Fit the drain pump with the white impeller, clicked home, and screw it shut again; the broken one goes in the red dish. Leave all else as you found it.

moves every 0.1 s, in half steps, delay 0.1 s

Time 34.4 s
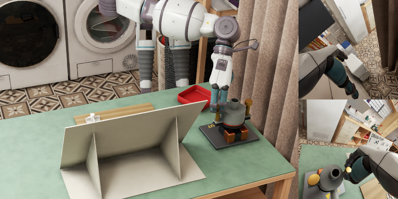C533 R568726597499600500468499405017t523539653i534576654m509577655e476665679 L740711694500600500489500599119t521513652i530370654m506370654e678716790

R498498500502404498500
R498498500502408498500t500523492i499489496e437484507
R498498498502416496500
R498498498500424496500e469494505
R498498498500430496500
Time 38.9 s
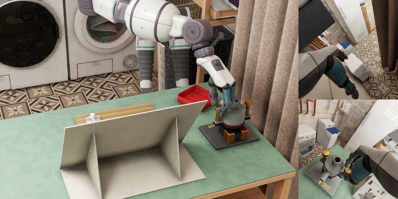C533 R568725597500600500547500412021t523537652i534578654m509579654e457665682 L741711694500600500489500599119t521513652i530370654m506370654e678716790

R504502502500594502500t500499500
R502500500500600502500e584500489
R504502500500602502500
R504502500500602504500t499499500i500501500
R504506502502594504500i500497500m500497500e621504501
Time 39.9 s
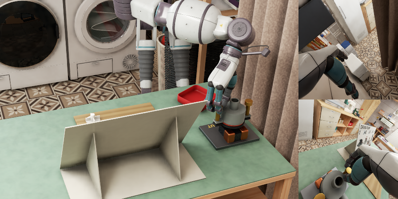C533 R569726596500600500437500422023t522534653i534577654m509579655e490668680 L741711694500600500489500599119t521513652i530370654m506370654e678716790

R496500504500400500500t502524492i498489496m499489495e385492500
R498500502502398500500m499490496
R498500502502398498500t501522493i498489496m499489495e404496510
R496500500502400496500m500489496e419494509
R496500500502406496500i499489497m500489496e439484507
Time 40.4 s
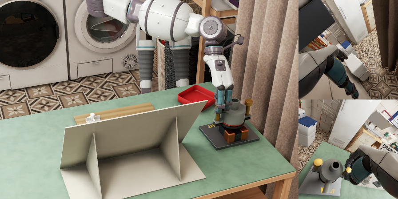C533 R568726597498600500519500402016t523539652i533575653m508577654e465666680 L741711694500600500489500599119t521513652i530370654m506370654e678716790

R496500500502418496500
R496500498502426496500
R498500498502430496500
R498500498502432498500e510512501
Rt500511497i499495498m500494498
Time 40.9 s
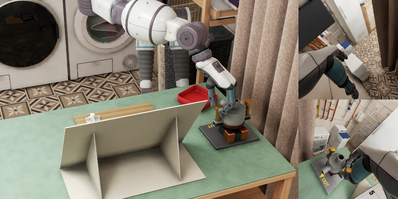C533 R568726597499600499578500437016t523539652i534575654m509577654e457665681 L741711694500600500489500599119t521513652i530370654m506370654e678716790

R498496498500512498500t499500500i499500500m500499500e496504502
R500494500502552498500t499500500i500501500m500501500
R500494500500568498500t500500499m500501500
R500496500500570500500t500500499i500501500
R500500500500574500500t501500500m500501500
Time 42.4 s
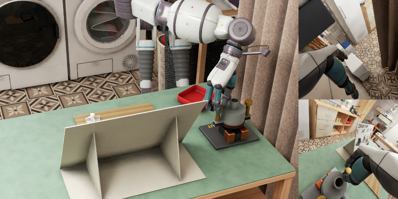C533 R568726596501600500427501431024t522533653i534577654m509578654e491667680 L741711694500600500489500599119t521513652i530370654m506370654e678716790

R498502502500418502500t501517496i499495498m500494497
R498500504500404500500t502525492i498491496m499490495e389492500
R498500502500398500500i498490496
R498500500502398498500t501522493i498489497m499489496e401492507
R498500500502402498500
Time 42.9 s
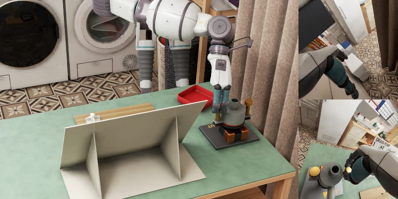C533 R568726597498600499495499400017t523539652i533576654m508577653e471665679 L741711694500600500489500599119t521513652i530370654m506370654e678716790

R496500500502408496500e435484507
R496500500502416496500
R498500498502424496500
R498500498502430496500
R498500498500430498500e502512500
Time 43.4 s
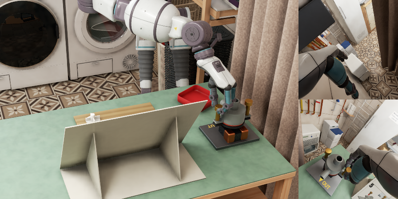C533 R568726597499600500564500423016t523539652i533575654m508576654e457662681 L741711694500600500489500599119t521513652i530370654m506370654e678716790

R498500498500434498500
R500500498502456498500
R500500498502482498500t499522493
R500500498
hold
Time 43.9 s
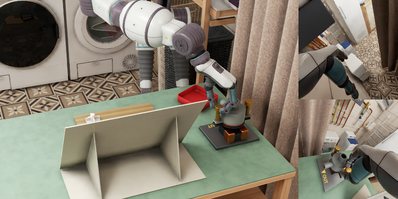C533 R568726597500600499588500453016t523539653i533575654m508576654e459665681 L741711694500600500489500599119t521513652i530370654m506370654e678716790

R500500498502502500500t499518495i499491497m500492497
R500498498502524500500t500507498i500497499m500497499
R500494500500550500500t501500500i500501500m500501500e484490502
R500494500500566500500t501500500
R500494500498568500500t500499500i499501500
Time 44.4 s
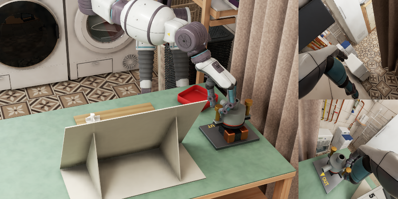C533 R568725597500600500575500434019t523537653i534577654m508578654e457664681 L741711694500600500489500599119t521513652i530370654m506370654e678716790

R500498500498570500500m500500499
R502500502500576500500t500498500i500502500m500502500e523492492
R502500500500584500500m500502500
R502500500500592502500t500499499m500502500
R502502500500598502500i500502500e584500489
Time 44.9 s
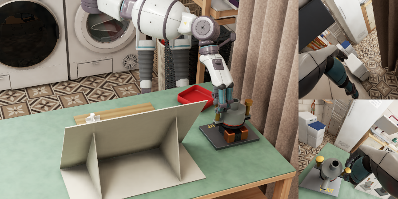C533 R568725597501600500517500401024t523535653i533579655m508580654e460663680 L741711694500600500489500599119t521513652i530370654m506370654e678716790

R504502502500602504500t499500500
R504502500500602504500t498498501i501500500m501501501
R504506502502594504500t499502501i500496500m501498501e619506501
R502508502502582504500t499504500i500495500m501496500
R502506502502540504500t500505500i500495500m500495500
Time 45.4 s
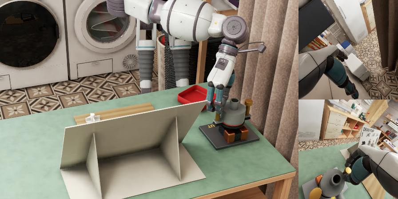C533 R568725596502600500437501423024t522535653i534579655m509580655e484664679 L741711694500600500489500599119t521513652i530370654m506370654e678716790

R502506502502484504500t500501500i500499500m500499500
R498502502500436502500t501509498i499496499m500495498e426492494
R496500502500410500500t502519494i498492497m500491496
R498500504500400500500t502525492i498488496m499488495e387490500
R498500502502396500500
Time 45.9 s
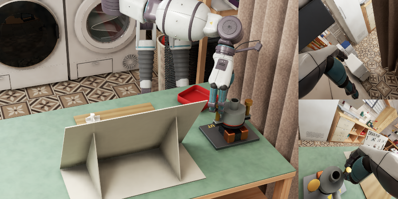C533 R568726597499600500466499406017t523539653i533576654m509577654e479664679 L741711694500600500489500599119t521513652i530370654m506370654e678716790

R498500502502400498500t501524492i498488496m499488495e406496510
R498500500502406496500e422490510
R498500500500412496500e441484508
R498500500500420496500
R498500498502428496500
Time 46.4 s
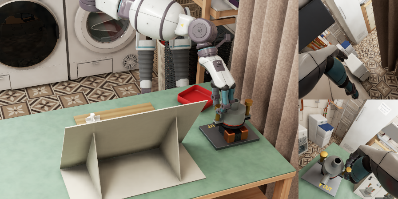C533 R568726597499600499541500409016t522540653i533576654m508577654e459661680 L740711694500600500489500599119t521513652i530370654m506370654e678716790

R498500498502432498500
R498500498502432498500
R498498498502448498500t500515495i499492497m500493497
R500496498502496498500t500504499i500498499m500498499e500514502
R500494500500542498500t500499500i500501500m500501500e492514503
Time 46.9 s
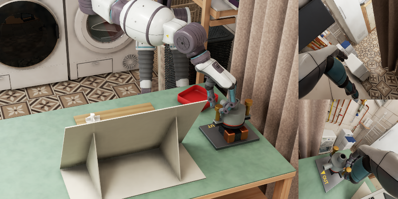C533 R568726597499600500585500447017t523539653i534576654m508577654e458664681 L741711694500600500489500599119t521513652i530370654m506370654e678716790

R500494500500566498500
R500492500500572500500t500499500i499501500m500501500
R502498500500576500500i500501500
R504502500500584500500t500498500i500502500m500503500
R504502500500590502500t500498500i500502500
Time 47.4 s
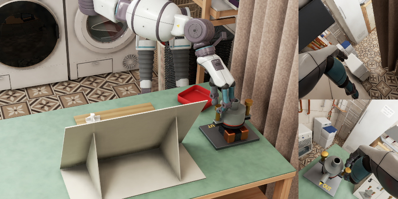C533 R568724597501600500540500408022t522537653i534579655m508579654e458665681 L741711694500600500489500599119t521513652i530370654m506370654e678716790

R504502500500596502500
R504502500500600504500t500499500i500502500e594504490
R502504502500602504500
R502502500500600504500t499502500i500498500m501498500e619500499
R502506500502590504500t499505500i500495500m501495500
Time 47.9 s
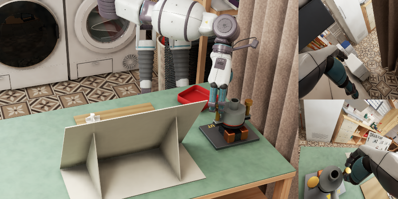C533 R568725597502600500457501410026t522535653i534581655m508581654e476667679 L741711694500600500489500599119t521513652i530370654m506370654e678716790

R502506502502566504500
R502510504502512504500t500499500i500496500m500495500
R500504502500458504500t501509498i499496499m499496498e454496495
R498502502500420502500t502518494i499492497m499491496
R498502502500404500500t502522493i498491496m499491495e390492496
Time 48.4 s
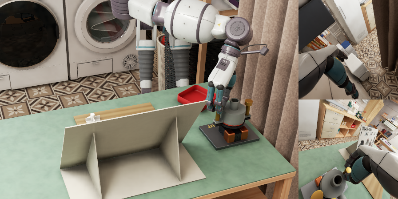C533 R568726596500600499443499418019t522538653i534576655m509577654e487667680 L741711694500600500489500599119t521513652i530370654m506370654e678716790

R498502502502398500500t502523492i498490496m500490495
R498500500502398498500t502523492
R498500500502400498500e412496511
R498500500502402496500e431482507
R498500498502412496500t501522493
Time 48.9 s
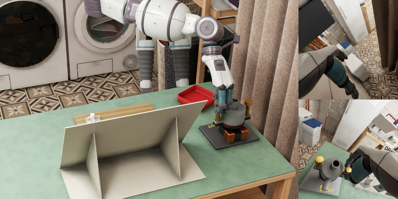C533 R568726597498600500528500404017t522540653i533576654m509577654e463666681 L741711694500600500489500599119t521513652i530370654m506370654e678716790

R498500498500422496500e471496505
R500500498500428496500
R500500498502430498500
R500500498502440498500t500517495i499492498m500492497
R500496498502486498500t500506498i500497499m500497499
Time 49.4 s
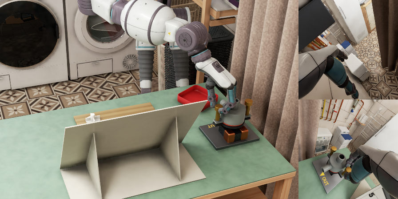C533 R568726597499600499581501442017t522540653i533576654m509577654e457665681 L741711694500600500489500599119t521513652i530370654m506370654e678716790

R500494498502536498500t500500499i500501500m500501500
R500494500500564498500t500499500e488492501
R500494500500570498500i499501500m500501500
R502498500500572500500t501500500i500501500m500501500
R502500500500578502500t501499500i500502500m500502500
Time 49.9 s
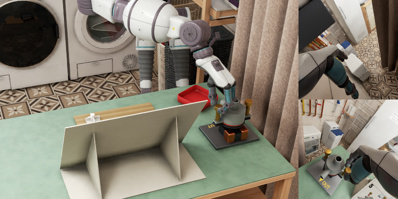C533 R568725597501600501556500417021t522537653i533578654m509579654e456664682 L741711694500600500489500599119t521513652i530370654m506370654e678716790

R502502500500584502500e543496491
R504502502498592502500m500501500
R502500500500598502500t500499500
R504500500500602502500e603502493
R502502498500602504500t499499500i500501500
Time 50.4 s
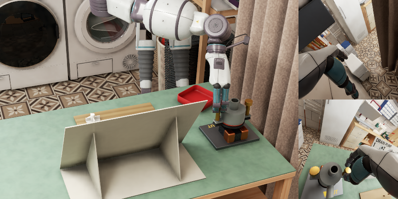C533 R568724597502600500480501402024t522536653i533580654m509581654e468665680 L741711694500600500489500599119t521513652i530370654m506370654e678716790

R504504500499594506500t499503500i500497500m500497500
R502510502502580504500t499499500m500496500e610504506
R502508502502534504500i500496500e552498502
R500504502502478504500t500500501i500499500m500501500e478496498
R498504504502432502500t501511498i500497499m500496498
